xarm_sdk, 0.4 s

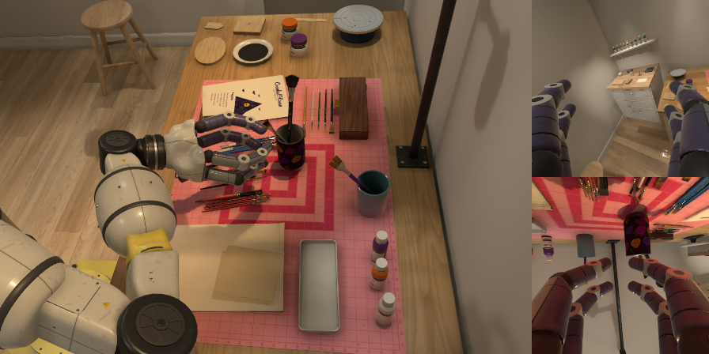R 716 -363 168, 92 -25 -30, 29 96 7, 34, tips 29 -30 235, 29 30 235, -29 30 235, -29 -29 234. L 507 749 630, 99 -7 -14, -12 -91 -41, 202, tips 29 117 235, 29 -117 234, -29 -117 234, -29 117 234. Camera 376 -1075 992, 28 58 -77, 84 -53 -9
right.set_servo_cartesian([716.4, -363.0, 167.9, 166.5, 71.7, 150.5])
right.set_gripper_position(142)
right.move_thumb(29.5, -29.5, 234.5)
right.move_index(29.5, 29.7, 234.5)
right.move_middle(-29.5, 29.5, 234.6)
right.move_ring(-29.5, -29.3, 234.3)
left.set_servo_cartesian([507.3, 749.2, 629.9, -109.5, -64.5, -76.1])
left.set_gripper_position(850)
left.move_thumb(29.5, 116.9, 234.5)
left.move_index(29.5, -116.9, 234.5)
left.move_middle(-29.5, -116.9, 234.5)
left.move_ring(-29.5, 116.9, 234.5)

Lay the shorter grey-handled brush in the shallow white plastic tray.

right.set_servo_cartesian([711.3, -315.0, 131.0, 196.5, 67.8, 181.8])
right.set_gripper_position(143)
right.move_index(29.5, 30.1, 234.5)
right.move_middle(-29.5, 29.4, 234.0)
right.move_ring(-29.5, -28.8, 234.2)
left.set_servo_cartesian([507.3, 749.8, 629.6, -109.3, -64.5, -76.3])
